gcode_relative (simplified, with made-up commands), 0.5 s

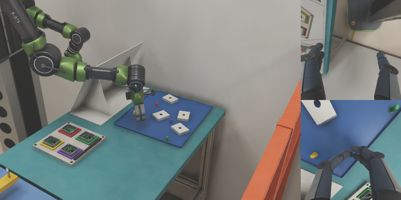R 513 -6 909, 14 -5 -99, 47 -88 11, 4, tips 0 -11 145, 12 9 145, -12 11 147. L 101 220 945, 12 -1 -99, -99 9 -12, 126, tips 0 75 145, 12 -74 147, -12 -74 147. Base. Camera 872 -1138 1695, -23 83 -50, 96 27 1

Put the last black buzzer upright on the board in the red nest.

T1 G91 G1 X-94.9 Y-69.9 Z22.7 A0.2 B-0.3 C-7.3 S0.0
T2 G91 G1 X-0.2 Y-0.2 Z0.1
